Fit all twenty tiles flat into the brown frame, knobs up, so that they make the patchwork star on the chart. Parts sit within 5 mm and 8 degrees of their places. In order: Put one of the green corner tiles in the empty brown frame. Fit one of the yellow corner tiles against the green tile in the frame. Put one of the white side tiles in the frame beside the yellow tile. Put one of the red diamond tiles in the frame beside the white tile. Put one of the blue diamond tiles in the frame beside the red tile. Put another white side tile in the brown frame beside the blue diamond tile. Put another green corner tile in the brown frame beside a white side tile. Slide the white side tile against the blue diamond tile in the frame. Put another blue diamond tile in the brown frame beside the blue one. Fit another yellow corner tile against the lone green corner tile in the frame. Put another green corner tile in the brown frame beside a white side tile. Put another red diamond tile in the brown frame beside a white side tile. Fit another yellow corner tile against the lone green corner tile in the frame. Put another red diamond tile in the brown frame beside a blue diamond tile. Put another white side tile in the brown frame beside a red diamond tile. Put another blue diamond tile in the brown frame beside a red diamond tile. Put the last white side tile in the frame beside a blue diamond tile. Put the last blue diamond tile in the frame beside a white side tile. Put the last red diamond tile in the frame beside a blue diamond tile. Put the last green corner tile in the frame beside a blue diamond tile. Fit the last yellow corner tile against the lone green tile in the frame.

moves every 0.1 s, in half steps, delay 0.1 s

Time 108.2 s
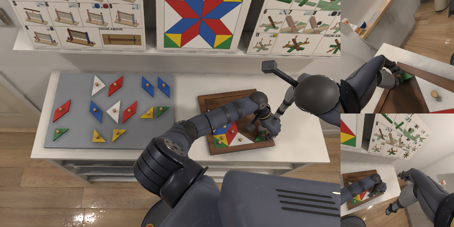C566 R583651328500600500564500577096t515488623i521606624m504606625r487607622l472604602e635607264 L608757342500600500412500548007t515465625i524443626m507444626r490459563l479460557e516711325

L507500496e499494511
Le500496506
Lt500498499i500501499
L497500500t500499500i500501500m499500500
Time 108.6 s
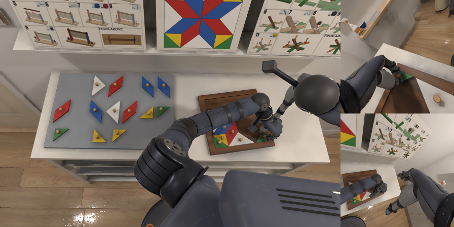C566 R584651328500600500564500577096t515488623i521606624m504606625r487607622l472604602e635607264 L609757341500600500412500548007t516465625i524443626m507445626r490459563l479460557e517710327

L497502500t500501500i500499500m500499500
L498502501t500502500i500498500m500497500
Lt500503500i500496500m501496500
Lt500504500i500495500m500495500
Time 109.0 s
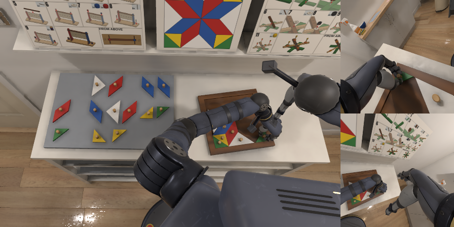C566 R583651328500600500564500577096t515488623i521606624m504606625r487607622l472604602e635607264 L609757341500600500412500548008t515466625i524442626m506444626r490459563l479460557e516710327

Lt500505500i500494500m500492500r500500501l500501501
Lt500503500m500494500r500500502l500500502
Ll500500502
L500498500r500500502
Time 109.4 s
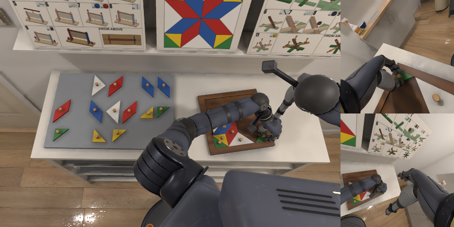C566 R583651328500600500564500577096t515488623i521606624m504606625r487607622l472604602e635607264 L609758341500600500412500548021t515471625i524436625m507435625r490459564l479461558e516710327

L500494500l500501501
L497486500r500501501
L497480500
L493476501500496500500
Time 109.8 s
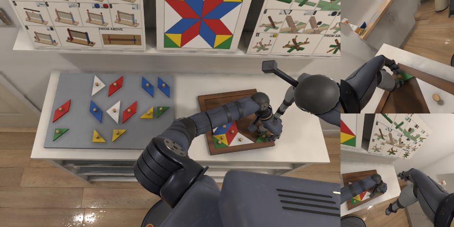C566 R584651328500600500564500577096t515488623i521606624m504606625r487607622l472604602e635607264 L609756341500600500412500548022t515472625i524435625m507434626r490459566l478461559e516710327

L483474505500492500500l501500500
L473476508500486500500
L458478513500480500500
L444482518497474500500
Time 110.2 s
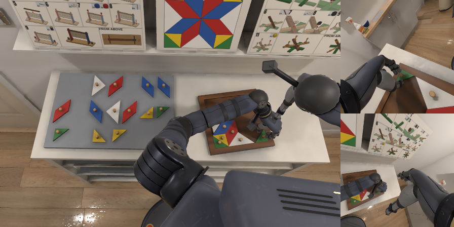C566 R584651328500600500564500577096t515488623i521606624m504606625r487607622l472604602e635607264 L605751342500600501409500542022t515472625i524435625m507434626r490460566l479461560e511710328

L438490523500470500500
L435498526500470500500
L433502524500468500500
L433500524500468500500
